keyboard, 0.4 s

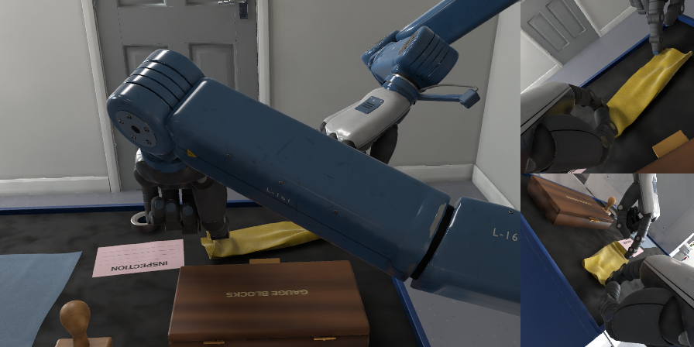R 147 455 839, -14 99 -8, -86 -16 -49, 0, tips 46 111 134, 41 156 172, 7 57 91, -14 53 83, -31 54 77. L -87 429 634, 1 99 -11, 5 -11 -99, 0, tips 47 -111 134, 40 -156 172, 8 -57 90, -14 -54 83, -31 -53 77. Camera 453, -1 43 90, 100 2 0

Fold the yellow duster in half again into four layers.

L> a3 f1 s1
